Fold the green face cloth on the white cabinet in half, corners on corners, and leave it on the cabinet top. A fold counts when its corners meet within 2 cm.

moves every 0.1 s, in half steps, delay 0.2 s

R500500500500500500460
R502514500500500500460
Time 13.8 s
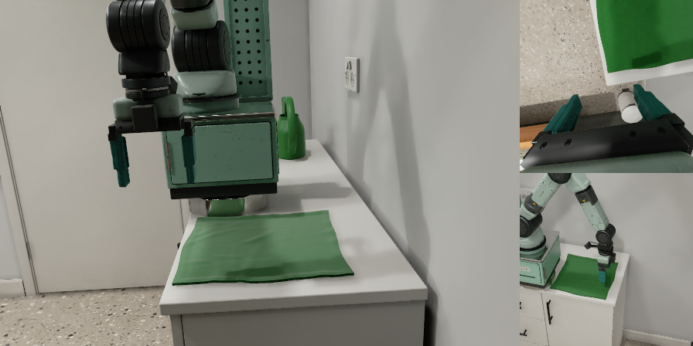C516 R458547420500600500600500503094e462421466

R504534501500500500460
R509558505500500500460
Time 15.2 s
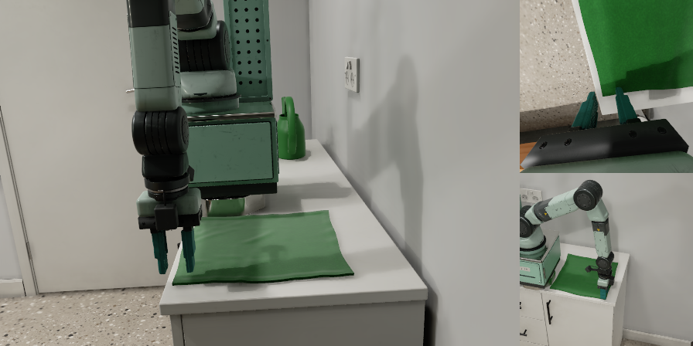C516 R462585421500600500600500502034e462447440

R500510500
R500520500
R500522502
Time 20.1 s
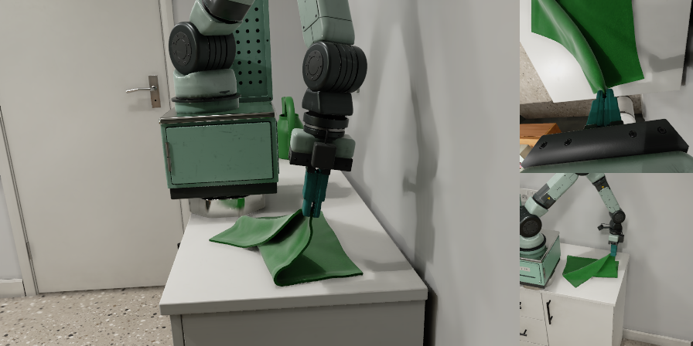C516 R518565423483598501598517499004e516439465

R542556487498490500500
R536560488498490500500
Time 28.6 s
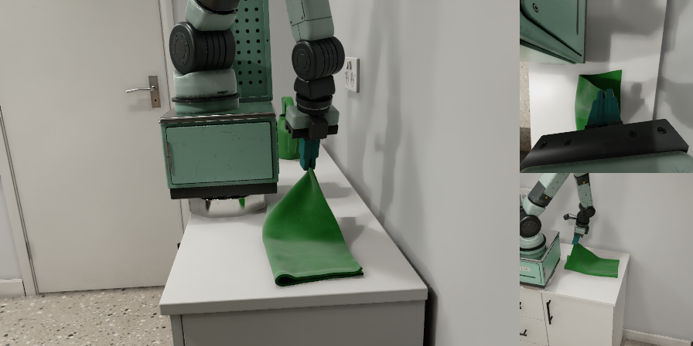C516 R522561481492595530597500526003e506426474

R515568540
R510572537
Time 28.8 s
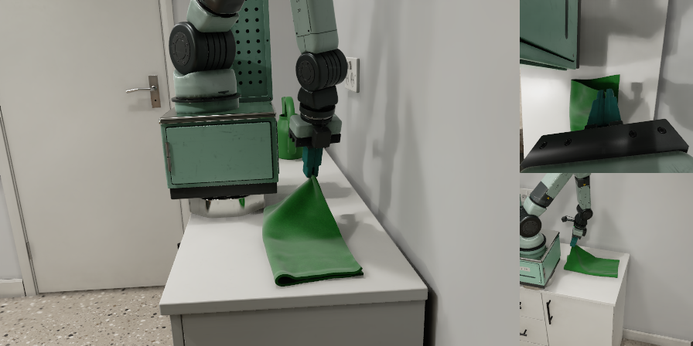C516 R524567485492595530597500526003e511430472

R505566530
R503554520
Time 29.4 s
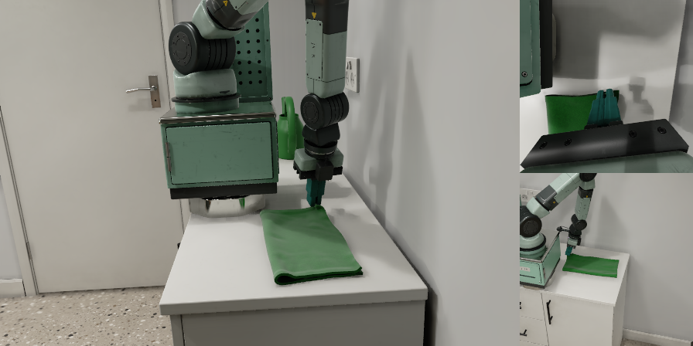C516 R526585493492595530597500526003e524448464

hold
R500500500500500500531
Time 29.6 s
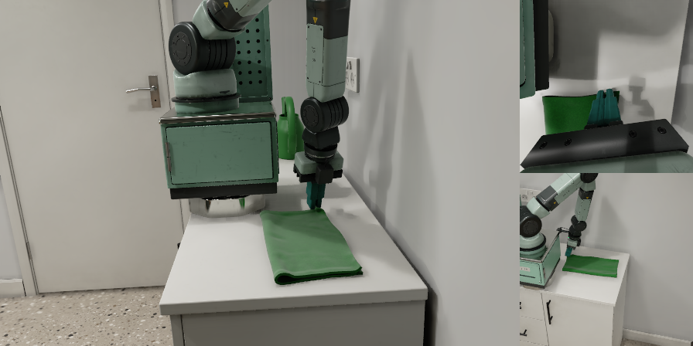C516 R526586493492595530597500526003e525450463

hold
hold
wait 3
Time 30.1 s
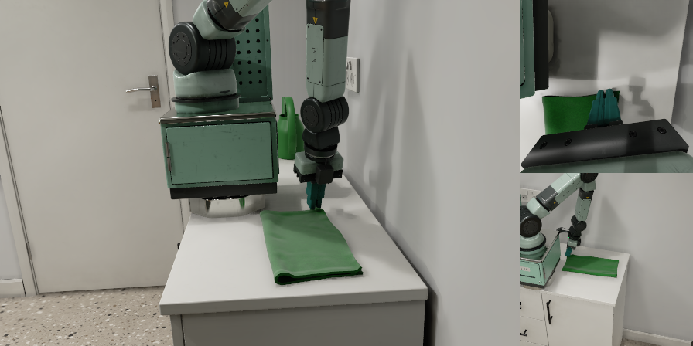C516 R526586493492595530597500526003e525450463

hold
hold
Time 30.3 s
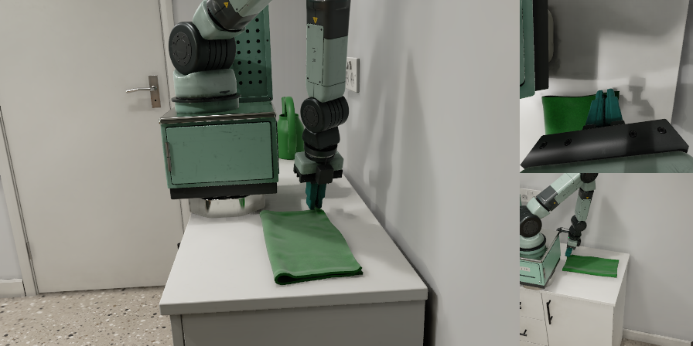C516 R526586493492595530597500526013e525450463

hold
hold
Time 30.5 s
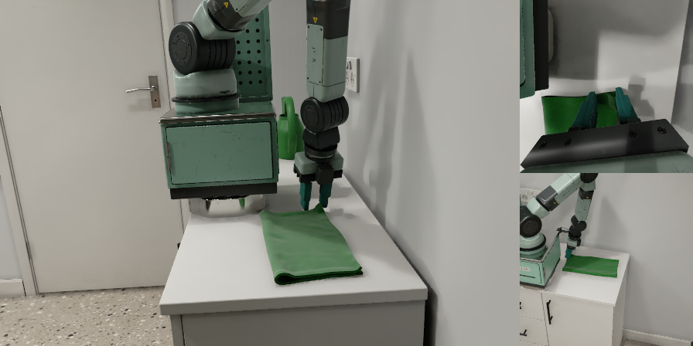C516 R526586493492595530597500526034e525450463

R500496500
R499482496
R498464490500500500540
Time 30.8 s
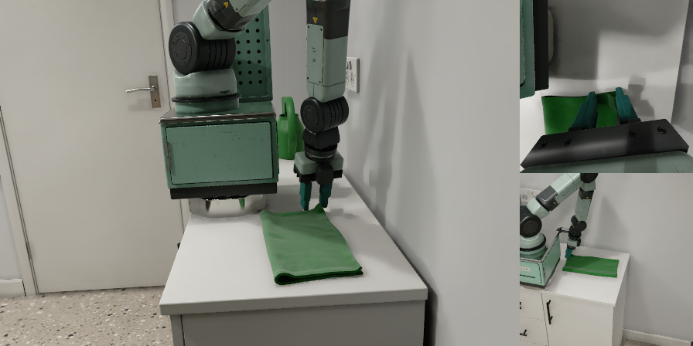C516 R526586493492595530597500526034e525450463

R495446483500500500540
R493430473500500500540
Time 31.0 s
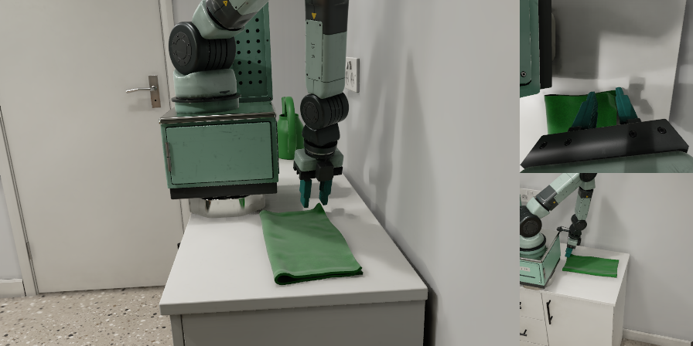C516 R526584493492595530597500526034e524448464

R487418462500500500540
R480416455500500502539
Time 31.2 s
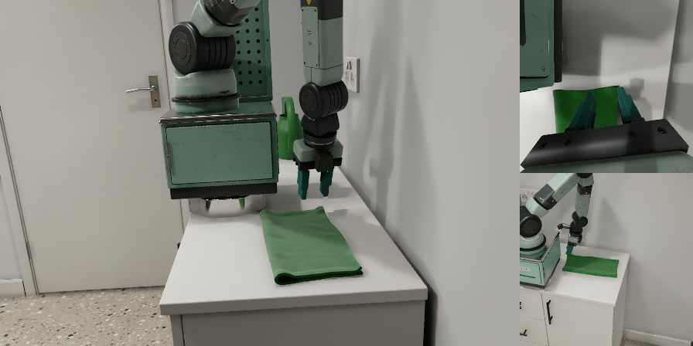C516 R526577491492595530597500526048e521443466

R478428453
R480440455
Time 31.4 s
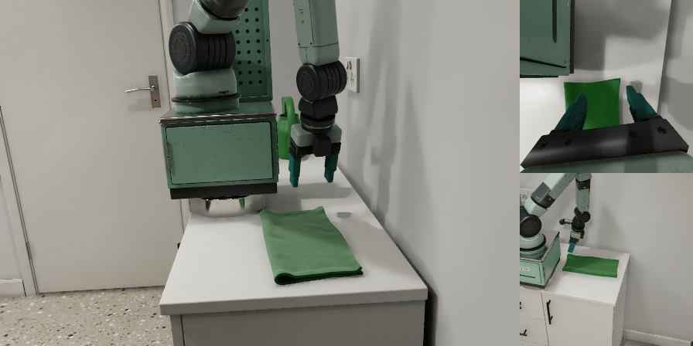C516 R524568486492595530597500526075e515434470

R484458464
R487472474
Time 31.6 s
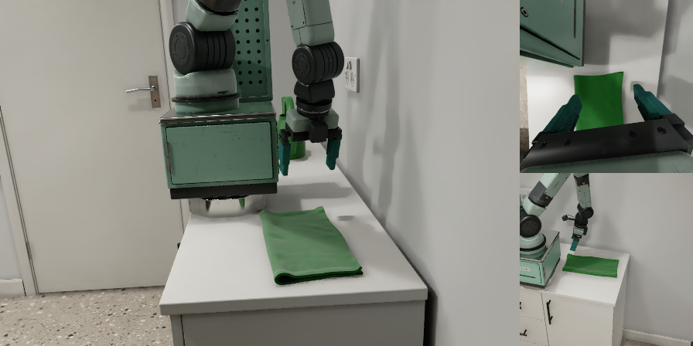C516 R522560481492595530597500526094e508427473

R491486485
hold
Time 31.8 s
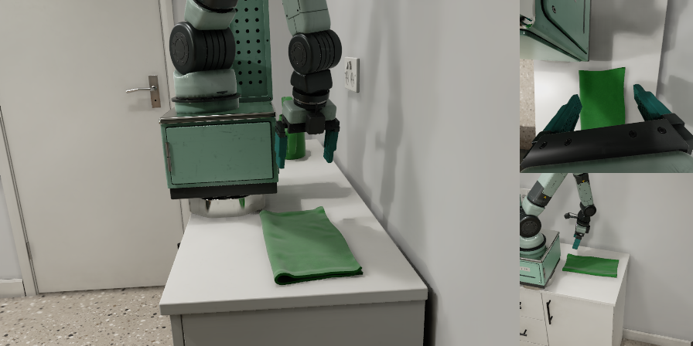C516 R520556477492595530597500526094e504424475

hold
hold
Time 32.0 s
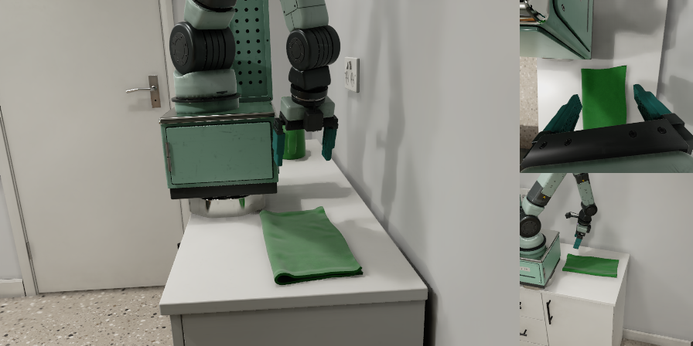C516 R519555476492595530597500526094e502423476

hold
hold
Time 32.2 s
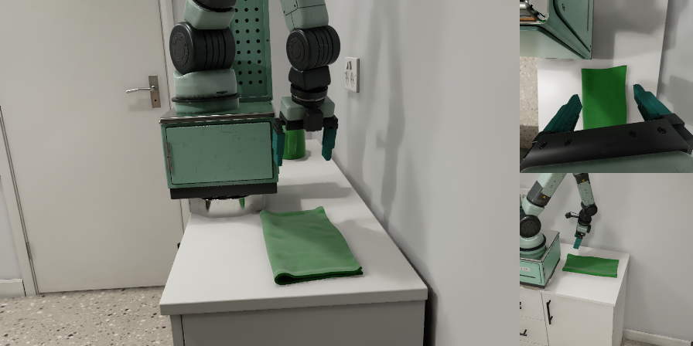C516 R519555476492595530597500526094e502423476

hold
hold
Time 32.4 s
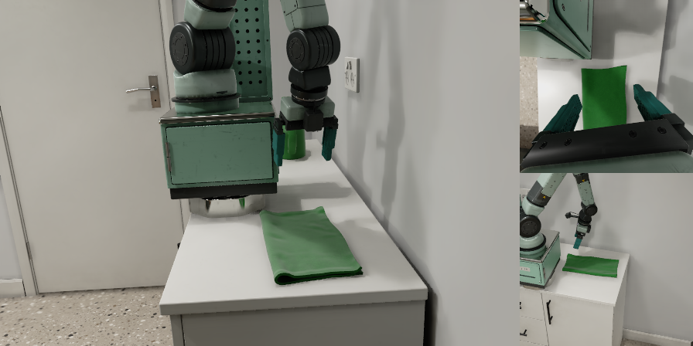C516 R519555476492595530597500526094e502423476

hold
hold
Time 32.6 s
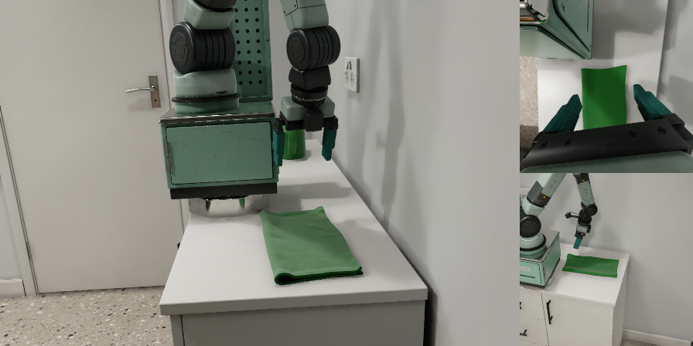C516 R519555476492595530597500526094e502423476

hold
hold
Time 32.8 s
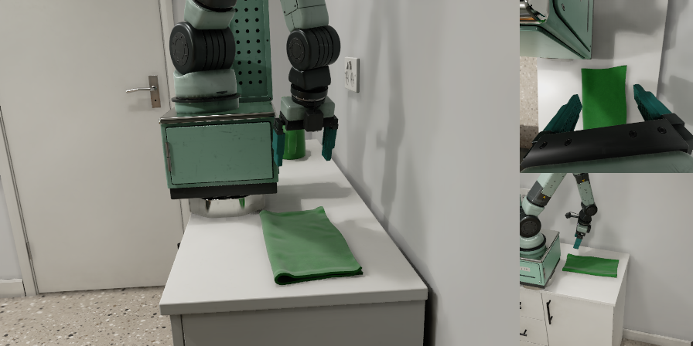C516 R519555476492595530597500526094e502423476

done
